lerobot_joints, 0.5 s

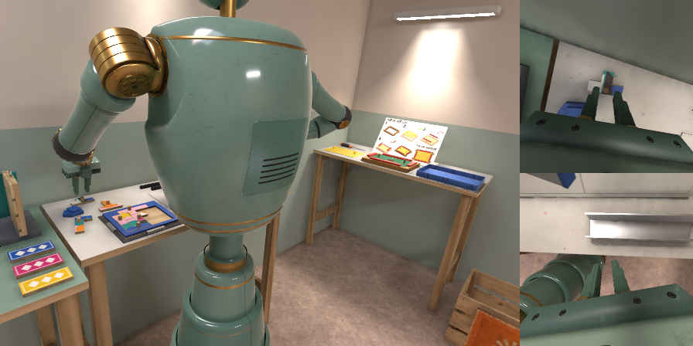R joints -23 68 -30 136 41 -73 67, 215 -296 71, 25 7 -97, 26 -97 0, 20. L joints 48 11 -40 51 52 -85 53, 597 198 57, 25 2 -97, 8 -100 0, 26. Torso joints 450. Base. Camera -574 494 516, 65 -69 -32, -71 -70 8
{"right_j1.pos": -23.0, "right_j2.pos": 67.9, "right_j3.pos": -29.6, "right_j4.pos": 136.4, "right_j5.pos": 41.1, "right_j6.pos": -72.6, "right_j7.pos": 66.6, "right_grip.pos": 18, "left_j1.pos": 47.8, "left_j2.pos": 11.1, "left_j3.pos": -40.2, "left_j4.pos": 50.7, "left_j5.pos": 52.0, "left_j6.pos": -85.1, "left_j7.pos": 52.6, "left_grip.pos": 23, "t1.pos": 450.3, "forward.pos": 0.0, "left.pos": 0.0, "turn_left.pos": 0.0}

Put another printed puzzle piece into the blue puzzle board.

{"right_j1.pos": -23.0, "right_j2.pos": 67.9, "right_j3.pos": -29.6, "right_j4.pos": 136.4, "right_j5.pos": 41.1, "right_j6.pos": -72.5, "right_j7.pos": 66.6, "right_grip.pos": 18, "left_j1.pos": 48.3, "left_j2.pos": 10.7, "left_j3.pos": -40.4, "left_j4.pos": 49.1, "left_j5.pos": 51.5, "left_j6.pos": -83.6, "left_j7.pos": 51.6, "left_grip.pos": 19, "t1.pos": 450.3, "forward.pos": 0.0, "left.pos": 0.0, "turn_left.pos": 0.0}
